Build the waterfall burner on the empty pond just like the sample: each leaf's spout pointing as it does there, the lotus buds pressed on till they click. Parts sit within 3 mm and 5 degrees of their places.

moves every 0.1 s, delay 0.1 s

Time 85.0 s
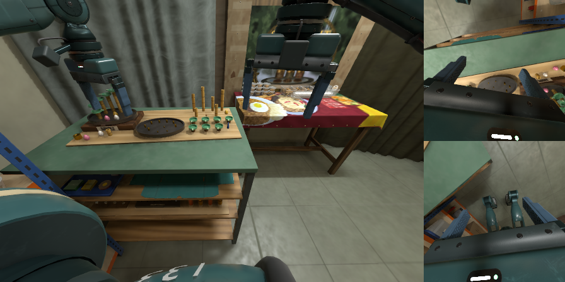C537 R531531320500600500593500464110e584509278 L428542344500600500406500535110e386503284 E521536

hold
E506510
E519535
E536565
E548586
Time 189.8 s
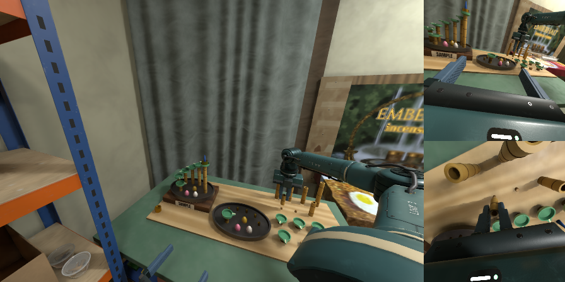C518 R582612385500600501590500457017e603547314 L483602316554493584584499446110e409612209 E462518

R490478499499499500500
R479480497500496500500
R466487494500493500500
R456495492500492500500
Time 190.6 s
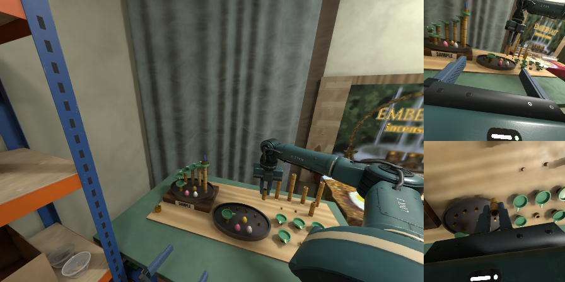C518 R554602380500600500597500474017e598548318 L483602316554493584584499446110e409612209 E462518

R450497494500491500500
R451496494500491500500
R452496494500491500500e477500519
R454497493500491500500e475498519
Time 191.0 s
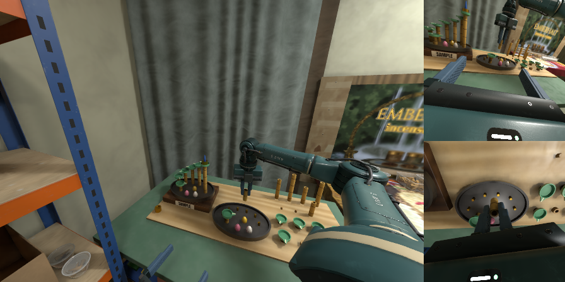C518 R533601378500600500599500488017e590550327 L483602316554493584584499446110e409612209 E462518

R454498492500491501500
R457501491500491501500
R468507494500494500500
R481514497500497500500
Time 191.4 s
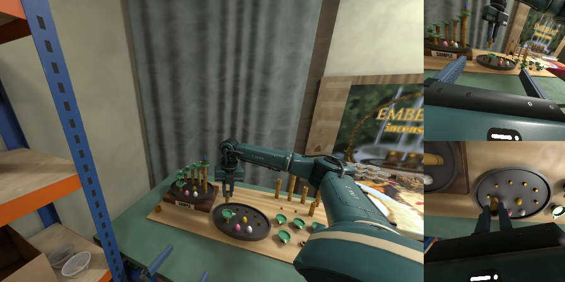C518 R514601374500600500600500501017e579550334 L483602316554493584584499446110e409612209 E462518

R492516500
R498514500500499500500
R500510500
R500507500
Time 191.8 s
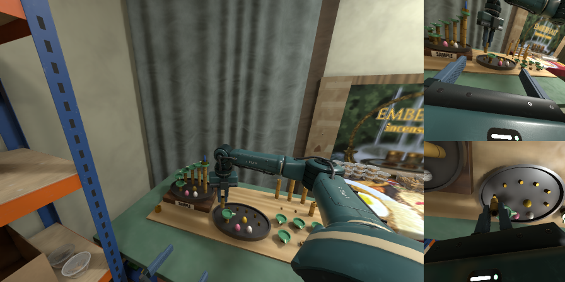C518 R510607374500600500600500503017e575552336 L483602316554493584584499446110e409612209 E462518

R500506500
R500506500
R500506500
R500506500
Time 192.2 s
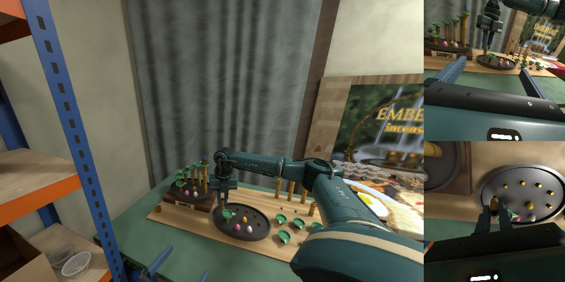C518 R510610374500600500600500503017e575553336 L483602316554493584584499446110e409612209 E462518

R500504500
hold
hold
R501502499
R501504498
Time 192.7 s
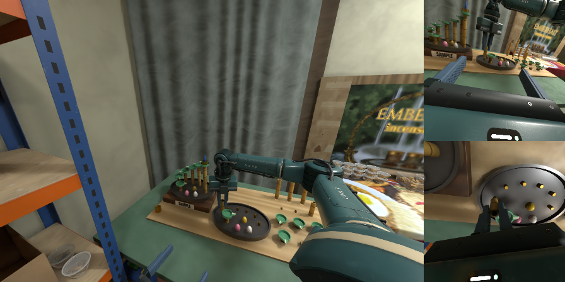C518 R510611374500600500600500503017e575553336 L483602316554493584584499446110e409612209 E462518

R501505499
R500504500
R500503500
R500503500
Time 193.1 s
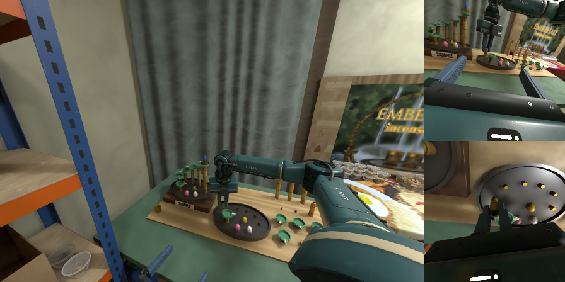C518 R511613373500600500600500503017e575554336 L483602316554493584584499446110e409612209 E462518

R500503500
R500503500
hold
hold
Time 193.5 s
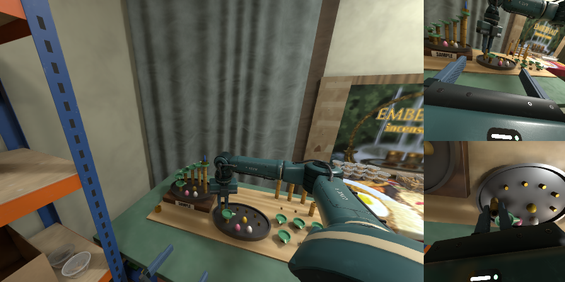C518 R511614373500600500600500503017e575554336 L483602316554493584584499446110e409612209 E462518

hold
R500502500
R500504500
R501505500
R501504500
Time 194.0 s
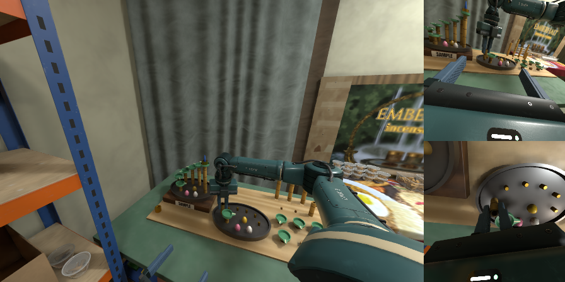C518 R510615373500600500600500503017e575554336 L483602316554493584584499446110e409612209 E462518

R500503500
R500503500
R500503500
R500503500
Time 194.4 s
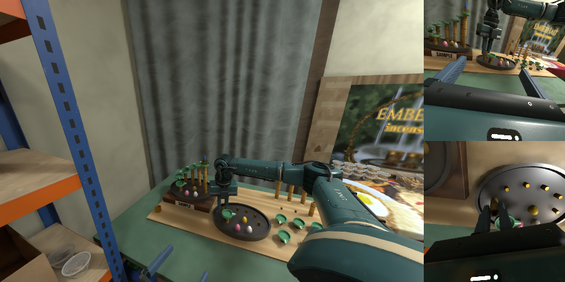C518 R511617373500600500600500503017e575555336 L483602316554493584584499446110e409612209 E462518

hold
hold
R500502500500500500511
hold
hold
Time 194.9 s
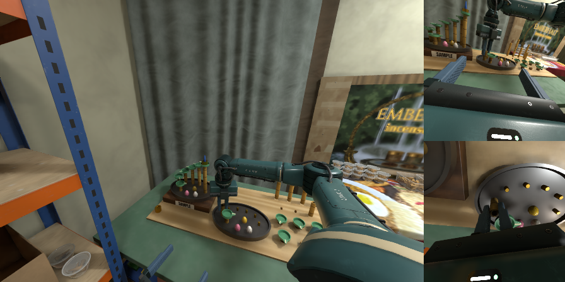C518 R511617374500600500600500503019e575555336 L483602316554493584584499446110e409612210 E462518

hold
R500493500
R501483500
R502476500
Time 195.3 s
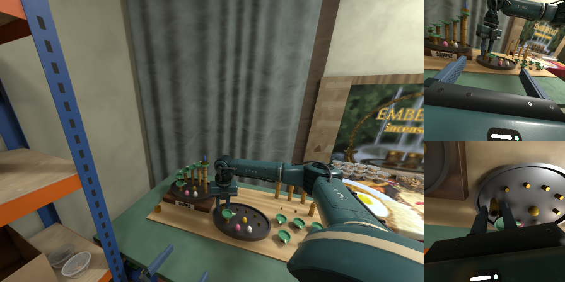C518 R511616373500600500600500503028e575555336 L483602316554493584584499446110e409612209 E462518

R502475499
R511477497500502500503
R526483495500504500500
R539489494500505500503
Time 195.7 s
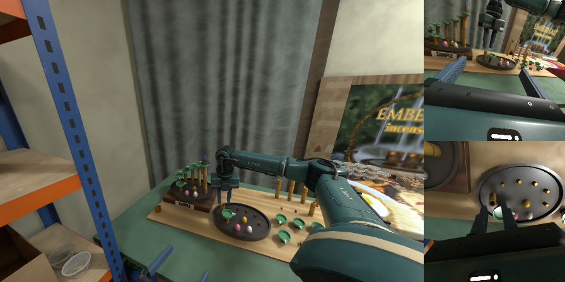C518 R513606373500600500600500502030e578552335 L483602316554493584584499446110e409612209 E462518

R546496492499506500500
R548500491499507500503
R548500492500507500500
R549500492500506500503
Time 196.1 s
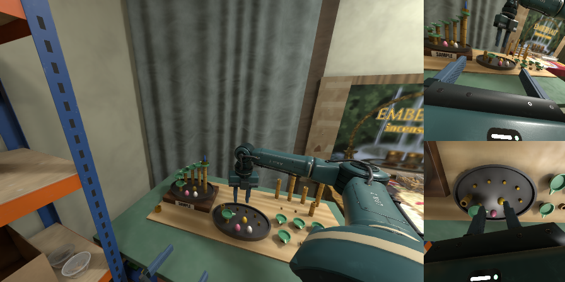C518 R532603370500600500600500493036e592549325 L483602316554493584584499446110e409612209 E462518

R549501491500506500500
R549502491500507500503
R548502490499507500500e522495468
R549503490499506499503e520497468
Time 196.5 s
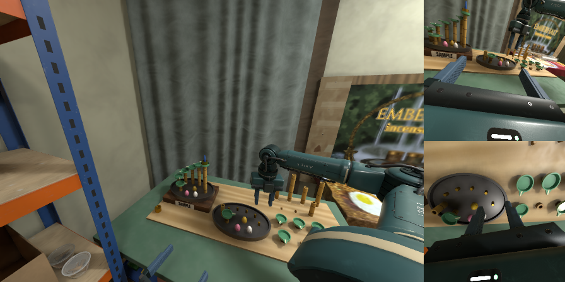C518 R553604366499600501598501483042e605546311 L483602316554493584584499446110e409612209 E462518

R550503490500506499500
R549502491500507500503
R549501491500507500500
R548502491500507500503
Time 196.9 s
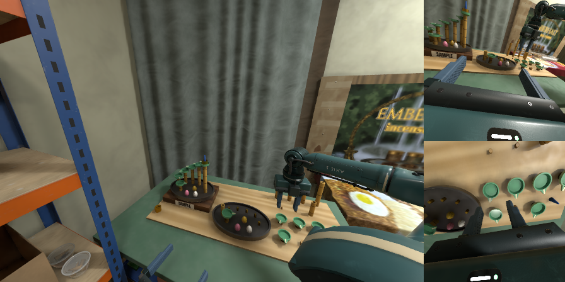C518 R575604362500600500596501473048e612543297 L483602316554493584584499446110e409612210 E462518

R549503490500507500500e508499476
R545506491500506500503e506501480
R539510494500505499500e504500486
R527515496500504499500
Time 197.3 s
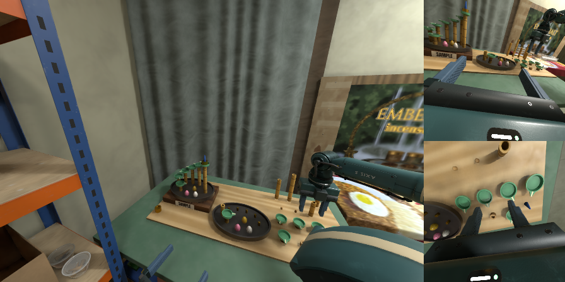C518 R596606358499600500593501463054e616542286 L483602316554493584584499446110e409612210 E462518

R513519498
R503518499
R500514499
R500511499
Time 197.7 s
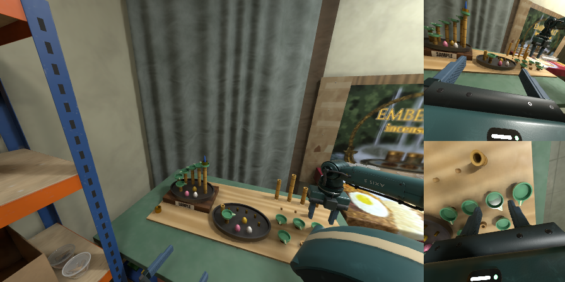C518 R603614356500600500592500460054e616543284 L483603316554493584584499446110e409612209 E462518

R500508500
R500507500
R501507500
R501505500
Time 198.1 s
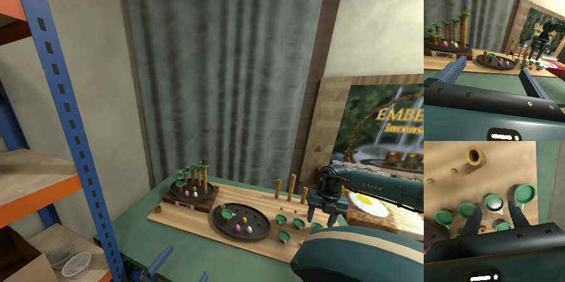C518 R603618356500600500592500460054e616543285 L483603316554493584584499446110e409612209 E462518

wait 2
R500500500
hold
R500502500
R500504500
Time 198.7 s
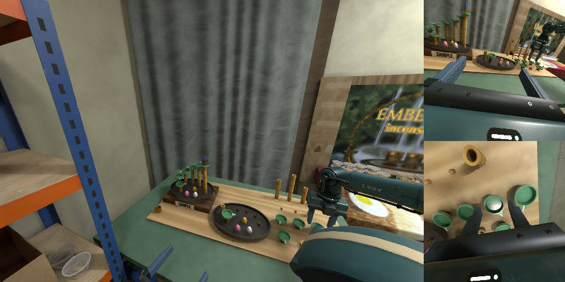C518 R603620356500600500592500460054e616543285 L483603316554493584584499446110e409612209 E462518

R500506501
R499506501
R499506500
R500506500
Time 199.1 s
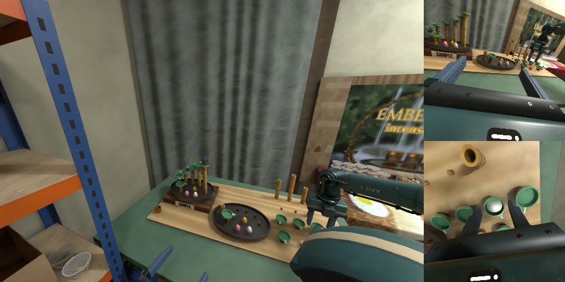C518 R603622356500600500592500460054e616544286 L483603316554493584584499446110e409612209 E462518

R500505500
hold
hold
R500500500500500500497
